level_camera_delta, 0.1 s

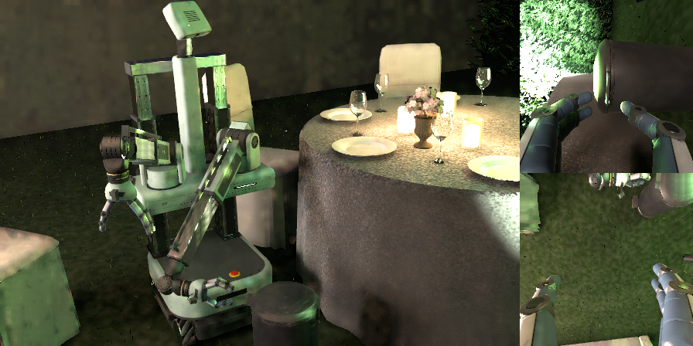R -418 640 1322, 0 100 0, 99 0 -16, 126, tips 0 -75 146, 12 74 147, -12 74 147. L -164 1066 1594, 98 10 -18, -10 99 2, 40, tips 0 29 145, 12 -28 147, -12 -28 147. Camera 1430, -2 35 94, 100 5 0

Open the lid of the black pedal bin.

R500501500 L506501499500500500499t500500500i500501500m500501500
